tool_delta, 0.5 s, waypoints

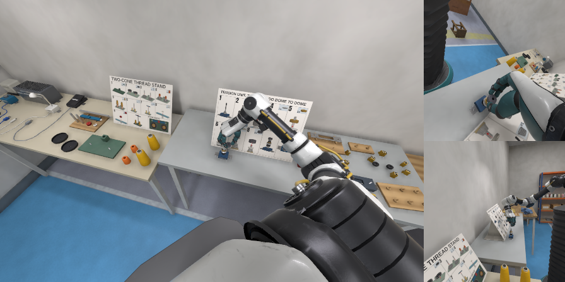R 77 568 457, 0 100 -1, -97 0 -24, 17, tips 15 30 124, 24 61 126, 5 63 125, -10 43 56, -22 42 51. Base. Head -32 50. Camera 688, 0 77 64, 100 0 0

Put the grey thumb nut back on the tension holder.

R482514505500499500485t501517495i498491497m500492497r500500500l501499501 B500500500
